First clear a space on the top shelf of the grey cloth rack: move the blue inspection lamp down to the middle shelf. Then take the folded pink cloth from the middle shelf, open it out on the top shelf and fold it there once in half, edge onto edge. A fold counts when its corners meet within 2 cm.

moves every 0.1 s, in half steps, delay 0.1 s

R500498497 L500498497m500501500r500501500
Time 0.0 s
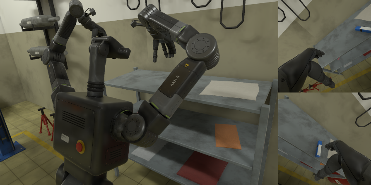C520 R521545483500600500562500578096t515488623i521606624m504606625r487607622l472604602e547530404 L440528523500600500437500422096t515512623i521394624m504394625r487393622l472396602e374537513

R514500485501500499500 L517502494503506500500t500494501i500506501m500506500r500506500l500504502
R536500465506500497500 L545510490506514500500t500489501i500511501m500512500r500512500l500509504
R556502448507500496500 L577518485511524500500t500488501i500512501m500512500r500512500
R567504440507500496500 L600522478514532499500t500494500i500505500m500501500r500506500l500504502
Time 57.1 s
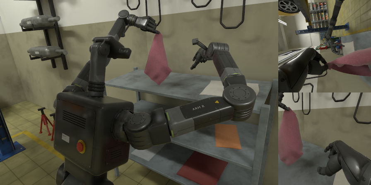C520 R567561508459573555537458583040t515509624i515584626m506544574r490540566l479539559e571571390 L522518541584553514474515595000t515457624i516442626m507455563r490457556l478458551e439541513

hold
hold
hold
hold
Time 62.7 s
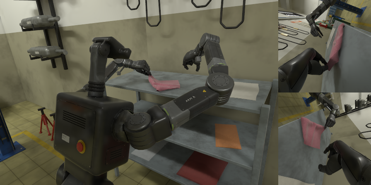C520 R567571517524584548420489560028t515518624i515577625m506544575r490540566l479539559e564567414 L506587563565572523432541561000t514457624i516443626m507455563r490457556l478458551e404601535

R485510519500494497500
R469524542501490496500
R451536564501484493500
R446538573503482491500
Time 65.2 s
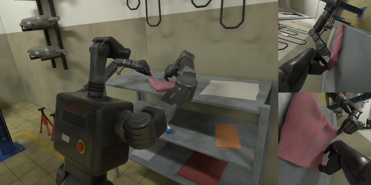C520 R544597553520580557405501532028t514517624i514576625m506544575r490540566l479539559e541575448 L506586563565572523432541561000t514457624i516443626m507455563r490457556l478458551e404601535

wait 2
Rt502500501
Rt501502500i501497500
Rt501505500i501495500
R497506497
R496506499t502505500
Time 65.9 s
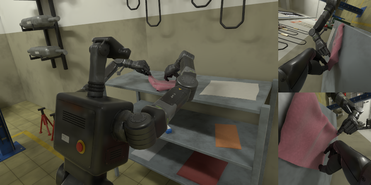C520 R543597553520580557405500532026t514518624i514576625m506544575r490540566l479539559e542575448 L506587563565572523432541561000t514457624i516443626m507455563r490457556l478458551e404601535

R496506499t502505500i501495500 L500496497
R496506499
R496506499t502505500i501496500
R496506499i501495500
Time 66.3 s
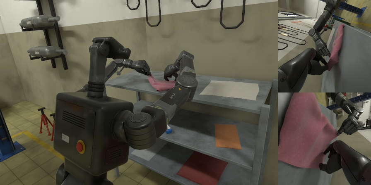C520 R543597553520580557405500532021t514522624i514572625m506544575r490540566l479539559e541575448 L506586563565572523432541561000t514457624i516443626m507455563r490457556l478458551e404601535

R496506499t502505500
Rt501505500i500496500
R497506497t501505500i500495500
R497506497t501505500
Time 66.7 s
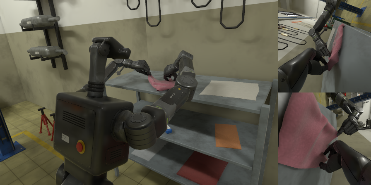C520 R542597554520580557405500532015t514526625i514569625m506544575r490540566l479539559e541575448 L506586563565572523432541561000t514457624i516443626m507455563r490457556l478458551e404601535

R497506497t501505500i500495500
R497506497t501505500i501495500
R497506497t501505500i501494500
R496506499t501505500i501494500
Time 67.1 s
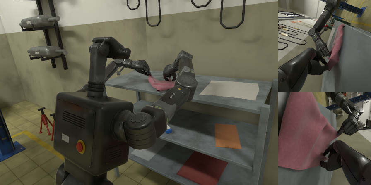C520 R541597554520580557405500532008t514532625i515566626m506544575r490540566l479539559e541575448 L506586563565572523432541561000t514457624i516443626m507455563r490457556l478458551e404601535

Rt501505500i501493500
R497508497t500505500i501493500
Rt500505500i501492500
R500508497t500505499i501491499
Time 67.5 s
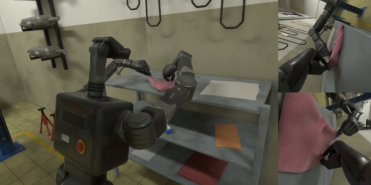C520 R540596554520580557405500532000t515537625i515560626m506544575r490540566l479539559e541575449 L506586563565572523432541561000t514457624i516443626m507455563r490457556l478458551e404601535

R500508497t500507499i501490498
Ri502490498
Ri501495499
Ri501492498m500500499
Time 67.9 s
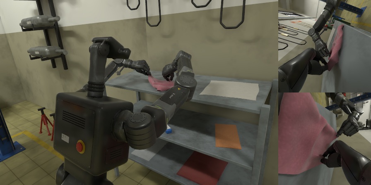C520 R539596554520580557405500532000t515540625i516556627m506544575r490540566l479539559e541575449 L506586563565572523432541561000t514457624i516443626m507455563r490457556l478458551e404601535

Rt501509497i502489497m500500497r500501498l500500498
Rr500500497
Rm500500497r500500497l500500497
Rm500500497r500500497
Rm500500497l501501498
R503506494t501510497i502489497m500500497r500501498l500501498 Lt502487495i502513495
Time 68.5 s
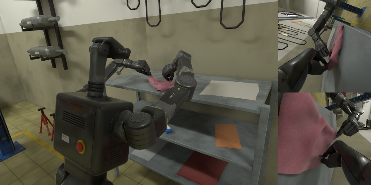C520 R539596554520580557405500532000t515540625i516554626m506544570r490540562l479539556e541575449 L506586563565572523432541561000t514457624i516443626m507455563r490457556l478458551e404601535

R504490490t502514495i503485495m500500497r500501498 L503484494t502485495i502515494
R507466484t502518493i503482493m500500497r500501497l500501498 L505466491501500501500
R505436472500506503500m500500497l500501498 L508442483503498503500i503515494
R503412459504514507500t501514495i502486495m500500497r499501498l500501498 L506424473502496504500
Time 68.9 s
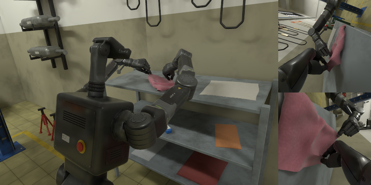C520 R540593553520580556405501533000t515540625i516554626m506544566r491541559l479541553e541574448 L507583562565573524432541561000t514456624i516442626m507455563r490457556l478458551e405599536

R501402446505522510500t501509497i502490497m500501498r499501498l500501498 L504416466503496506500i503516494
R501404443505526513500l500500499e542464446 L504418466503496506500t502486494
R498406441505528515500m500500501r500501500e540460442 L503420465502496507500
R496408439506528514500l501500501e536460438 L500420462502496507500
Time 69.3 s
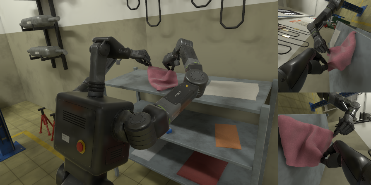C520 R541574543523580556412493546000t515539625i517554626m506545564r490542557l478541552e549568439 L507567557561574527429537560000t515456624i517442626m507455563r490457556l478458551e409590536

R491414437506528514500r500500501 L496422458503494506500
R485414434506526511500t501512496i501489496 L491424454503494506500
R478418430506526511500t501513496i502487496m500501499r500500499 L484428450502494504500e500448494
R472420427506524511500t501515495i502486495l500500499 L480432446502494504500
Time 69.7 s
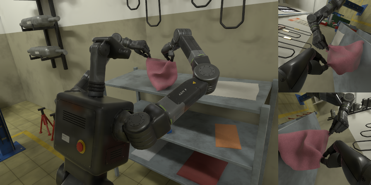C520 R538557531527579555423483562000t515540625i516554626m506544565r490542558l479542552e556560426 L506552549557576530425533558000t515457624i517442626m507455563r490457556l478458551e411579536

R469424425505524510500t502516495i503484494 L475434444502492504500
R468428426504524507500t502517494i503482493m500500499r500501499 L475438444503492506500
R469434433504522507500e497454453 L478442447502494504500
R472440439504520507500 L480448451502496504500
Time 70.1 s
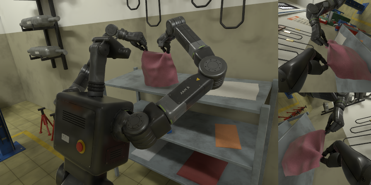C520 R532542517531579553435476573000t516541625i525553626m506545563r490543557l478542551e558551415 L501540538553578534422530554000t514457624i517442626m507455563r490457556l478458551e410569534

R477450448503516506500t501515494 L483456462502496504500
R483462460502512504500i491486494 L486466471500496503500
R491476475 L491478483
Ri494484493
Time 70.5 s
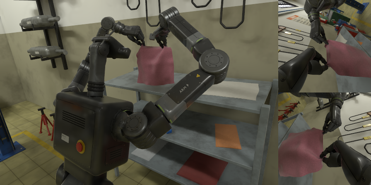C520 R528533507533579552444472578000t509547622i521554627m506545563r490543556l478542551e557544408 L498532531550579535420528552000t514457624i517442626m507455563r490457556l478458551e411562532

R500496497500500500500i502481493
L499500501
hold
hold
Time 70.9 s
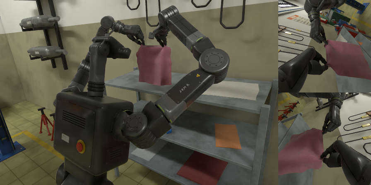C520 R527532507533579552445472578000t510546623i523552626m506545563r490543556l478542551e556543407 L498531531550579535420528552000t514457624i517442626m507455563r490457556l478458551e411561532

hold
hold
hold
hold
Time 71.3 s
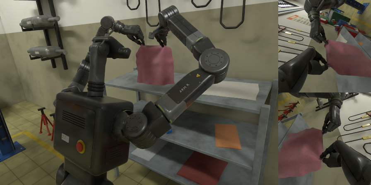C520 R527532507533579552445472578000t511546623i523552626m506545563r490543556l478542551e556543407 L498531531550579535420528552000t514457624i517442626m507455563r490457556l478458551e411561532

hold
hold
hold
hold
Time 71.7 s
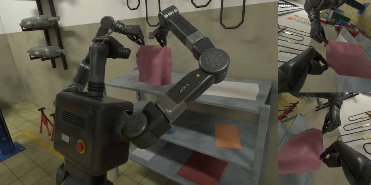C520 R527532507533579552445472578000t511546623i523552626m506545563r490543556l478542551e556543407 L498531531550579535420528552000t514457624i517442626m507455563r490457556l478458551e411561532

hold
hold
hold
hold
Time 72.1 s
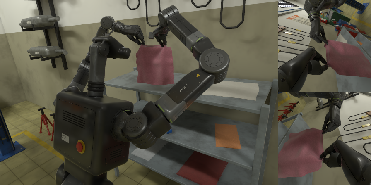C520 R527532507533579552445472578000t511546623i523552626m506545563r490543556l478542551e556543407 L498531531550579535420528552000t514457624i517442626m507455563r490457556l478458551e411561532

hold
hold
hold
hold
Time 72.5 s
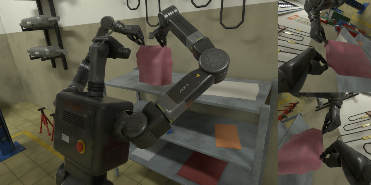C520 R527532507533579552445472578000t511546623i523552626m506545563r490543556l478542551e556543407 L498531531550579535420528552000t514457624i517442626m507455563r490457556l478458551e411561532

hold
hold
hold
hold
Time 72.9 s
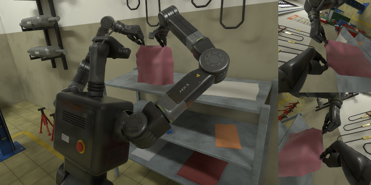C520 R527532507533579552445472578000t511546623i523552626m506545563r490543556l478542551e556543407 L498531531550579535420528552000t514457624i517442626m507455563r490457556l478458551e411561532

hold
hold
hold
hold
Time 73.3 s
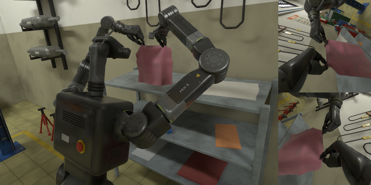C520 R527532507533579552445472578000t511546623i523552626m506545563r490543556l478542551e556543407 L498531531550579535420528552000t514457624i517442626m507455563r490457556l478458551e411561532

hold
hold
hold
hold
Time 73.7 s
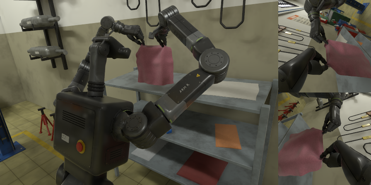C520 R527532507533579552445472578000t511546623i523552626m506545563r490543556l478542551e556543407 L498531531550579535420528552000t514457624i517442626m507455563r490457556l478458551e411561532

hold
hold
hold
hold
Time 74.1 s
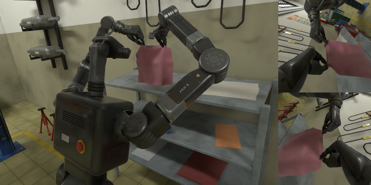C520 R527532507533579552445472578000t511546623i523552626m506545563r490543556l478542551e556543407 L498531531550579535420528552000t514457624i517442626m507455563r490457556l478458551e411561532

hold
hold
hold
hold
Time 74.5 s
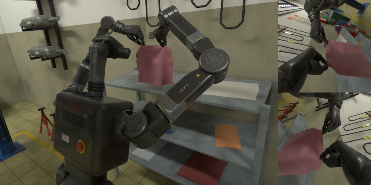C520 R527532507533579552445472578000t511546623i523552626m506545563r490543556l478542551e556543407 L498531531550579535420528552000t514457624i517442626m507455563r490457556l478458551e411561532

hold
hold
hold
R501502499 L500502500501498499500
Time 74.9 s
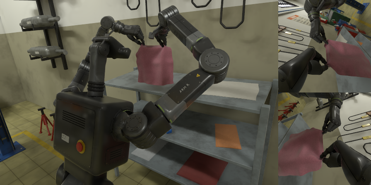C520 R527532507533579552445472578000t511546623i523552626m506545563r490543556l478542551e556543407 L498531531550579535420528552000t514457624i517442626m507455563r490457556l478458551e411561532

R507520507509504503500t506511496 L506520508500492492500t502486495
R515542519516508504500i496485494 L516542518498486485500
R525562532519508504500 L524562527497484483500i502515494
R530568539514506502500e524542495 L531570534499486486500
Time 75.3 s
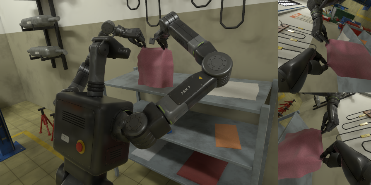C520 R529538510534576556448466578000t509546623i522552626m506545563r490543556l478542551e559546406 L500537533553576538418534547000t514457624i517442626m507455563r490457556l478458551e409565533

R533568541506502497500 L534572540504490493500t502487495e488552510
R531564543498498493500 L535568541507496501500e500536506
R534564545493496490500t508510497 L535564541509502508500i502515495
R536562547491496489500 L537562543509504511500
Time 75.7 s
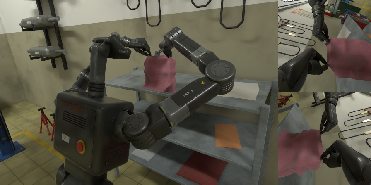C520 R536551519536573557447465578000t508545623i520552626m506545563r490543556l478542551e562553407 L507551541553573543417535543000t514456624i516442626m507455563r490457556l478458551e407576536

R538562547488496489500 L538562547509504514500
R538560547488496489500 L540560548509504514500
R539556550488494489500 L541558549510506512500
R540554551491494489500 L541556552510506512500
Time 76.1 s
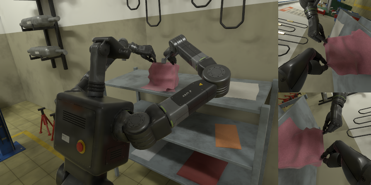C520 R544564528540575553443475578000t508545623i520552626m506545563r490543556l478542551e562559414 L515564551548575545416525548000t514457624i516442626m507455563r490457556l478458551e412579536

R543552554491496489500 L543552554509504511500
R543550554491496489500e478518553 L543550554509504511500
R543548554491496489500 L543550554510504510500
R543548554493496490500 L543548554510504510500
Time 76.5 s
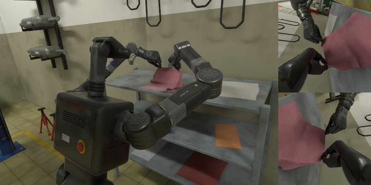C520 R553575539543576549439485578000t508545623i520552626m506545563r490543556l478542551e559563424 L524575562544576548416515553000t514457624i516442626m507455563r490457556l478458551e421581534

R541552552493496490500 L541550552510502510500
R541552549493496490500 L540552551509502508500
R533554538 L531556540507502507500
R522554526497500494500 L521554528
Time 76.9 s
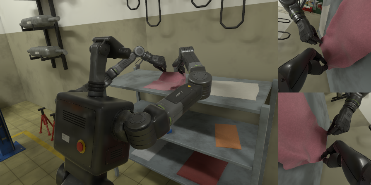C520 R561586550546576546436493576000t508545623i520552626m506545563r490543556l478542551e553568435 L533586573541576551417507555000t514457624i516442626m507455563r490457556l478458551e432582531

R515546514 L512546517
R510534507 L505536510
R504520501 L502520504
hold
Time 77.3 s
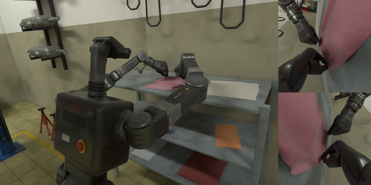C520 R564595553547576545436495576000t508545623i520552626m506545563r490543556l478542551e551574439 L536595576540575552417506556000t514457624i516442626m507455563r490457556l478458551e436585530

hold
hold
hold
R501500496t508507498i499487495 L497500497t502490496i501512495m500500501
R501502496t507493501i497501499m500499504r500498503l500500502 L497504497t502505499i500500498m500500502r500502504l500500502
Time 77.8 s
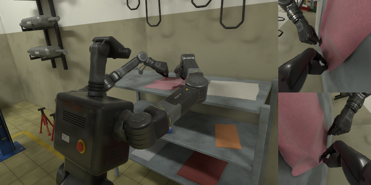C520 R564595553548575545436495576000t508545623i520552626m506545563r490543556l478542551e550574439 L536595576540575552417506556000t514457624i516442626m507455563r490457556l478458551e436586530

R504504493500498500500t507477502i496520501m500499509r500498507l501497504 Lt501520501i499486500m499501506r501504506l501503505
R511502491t508474502i497525500m500501508r500498508l500498504 L499502501t501525500i499481500m499501510r500501505l501503507
R514498491501496501500t504479500i498523498m500500506l500499503 L500496500500502500500t500521500i499482500r500500503
R515496490500496500500t501490499m500500502r500499503l500500502 Lt501515499i500492499m500500505r500500502l500500504
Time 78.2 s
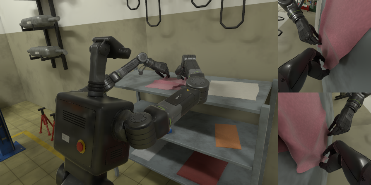C520 R565596553547576546435495576021t514522625i516571627m507545572r490541564l478539555e551575438 L536597577540575552417506556019t514476624i515427626m506456571r490460562l479461557e436586530

R517498488500494500500t501495499i500503499m500499502r500500502 L500496497500502500500t502510499i500498500r500500502l500500502
R517498488t501497500i500499500l500500502 L500498500500502500500i500501500r500500502
R518498489500496500500 L500496500r500500502
R518498489500496500500l500500502 L500496500r500500502
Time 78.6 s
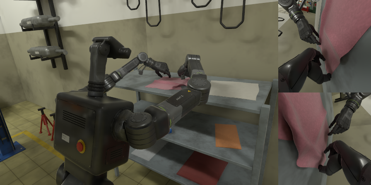C520 R569596551546576547432495574030t515516624i515577625m506544574r490540566l478539558e552576438 L536596577541575552418505557033t515488623i515423625m506456574r490460564l478461560e437586529

R518498489500494500500 L499498501500502500500t501500501
R517498488l501500501 Lt501498501
R517500488500496500500t501500500 L500498500t501497501
R515500490500496500500 Lt501497501
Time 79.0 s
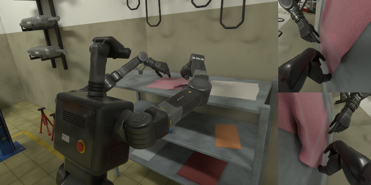C520 R573596549544576548430495571030t515515624i515577625m506544574r490540566l479539559e553577437 L536596578541575551419505558033t515488624i515423625m506456574r490460566l478461560e438585529

R514500491500496500500t501500500 L500498500t500496501
R508500494t501500501
Rt501500501 Lt501497500
hold
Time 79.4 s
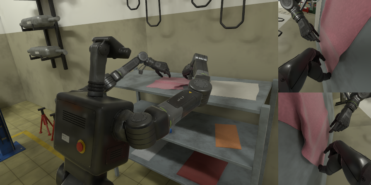C520 R575596548543576549429495570029t515517624i515577625m506544574r490540566l479539559e553577437 L536596578541576551419505558030t515484625i515423625m506456574r490460566l478461560e438585529

Lt501498499
Lt501498500
Lt501499500
hold
R498492496 L498492496
R497468492500504503500 L496468496497498500500
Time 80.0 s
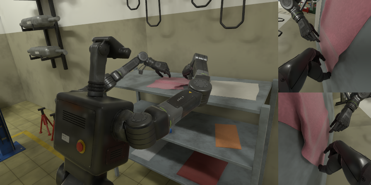C520 R575596548543576549429495570028t514517625i515577625m506544574r490540566l479539559e553577437 L536596578541576551419505558028t515482625i515423625m506456574r490460566l478461560e438585529

R495442485500508506500 L488442492494492500500
R490434469496516510500 L475434482490482502500t500501500
R487444455492524514500t500500499 L464446474485472505500t499501500
R487458450491530519500 L459458473479468505500
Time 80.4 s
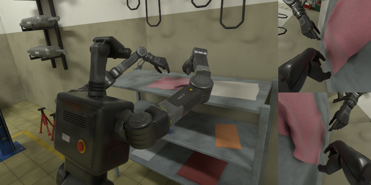C520 R574587544543579544434493575029t516516625i515577625m506544574r490540566l479539559e553573435 L533587576536578550414507551028t516483625i515423625m506456574r490460566l478461560e437580529

R488466451489530520500t499500500 L461464475479466505500
R487470452491530522500e513472471 L464470474479466505500
R484474455492530520500e510470471 L464472472477466504500
R483476454492532520500 L464476472476466502500
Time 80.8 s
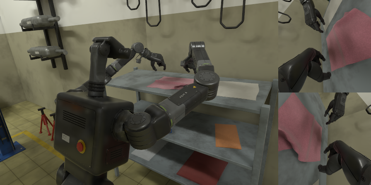C520 R571581535539587531453490588029t515516625i515577625m506544574r490540566l479539559e557567428 L525581571522586545405509528028t515483625i515423625m506456574r490460566l478461560e431577531

R480478457491532522500 L466478469476466502500
R477484460492532523500 L469486469476468502500
R477488463492532523500 L472488468476468502500
R477490463494532521500 L472490468476468502500e485488502
